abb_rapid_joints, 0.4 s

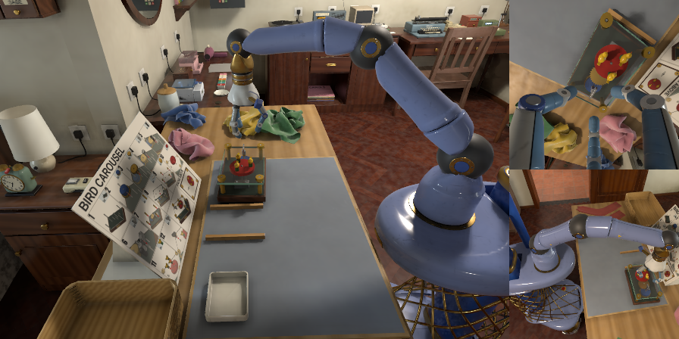R joints 35 44 19 56 -13 82 -17, 583 -250 194, -1 0 -100, 100 -3 -1, 58, tips 0 -37 146, 32 18 147, -32 18 147. Torso joints 515. Base. Camera 557 602 648, 0 -81 -58, -100 2 -3
MoveAbsJ [34.6,43.8,19.1,55.9,-13.4,82.5,-16.8], vmax, fine, tool0;
g_MoveTo 57.8;
Set_thumb [0.0,-37.2,146.4];
Set_index [32.0,18.3,146.5];
Set_middle [-31.8,18.3,146.5];
Set_torso [514.7];
Set_base [0.0,0.0,0.0];

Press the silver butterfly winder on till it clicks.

MoveAbsJ [34.7,41.8,19.3,57.7,-13.0,82.1,-16.3], vmax, fine, tool0;
g_MoveTo 93.8;
Set_thumb [0.0,-56.3,146.4];
Set_index [49.3,28.2,146.5];
Set_middle [-49.2,28.2,146.6];
Set_base [0.0,0.2,0.0];
